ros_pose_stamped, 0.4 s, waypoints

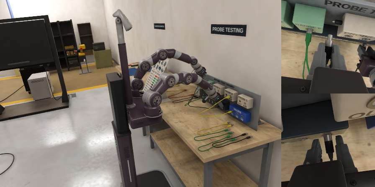R 695 -47 94, 55 0 -84, 1 -100 0, 28. L 662 116 281, 55 0 -84, 0 -100 0, 13. Base. Camera -320 -1397 867, 23 91 -35, 95 -28 -10
right_pose: {position: {x: 0.6946, y: -0.0474, z: 0.0944}, orientation: {x: 0.959, y: 0.004, z: 0.285, w: 0.001}}
right_gripper: {position: 0.0282}
left_pose: {position: {x: 0.6617, y: 0.1159, z: 0.2811}, orientation: {x: 0.959, y: 0.002, z: 0.285, w: 0.001}}
left_gripper: {position: 0.0132}
base: {forward: 0.0000, left: 0.0000, turn_left: 0.000}

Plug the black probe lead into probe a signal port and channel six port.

right_pose: {position: {x: 0.6858, y: -0.0481, z: 0.1087}, orientation: {x: 0.959, y: 0.005, z: 0.284, w: 0.000}}
left_pose: {position: {x: 0.6618, y: 0.1160, z: 0.2811}, orientation: {x: 0.959, y: 0.001, z: 0.285, w: 0.001}}
left_gripper: {position: 0.0003}
base: {forward: -0.0001, left: -0.0001, turn_left: 0.000}
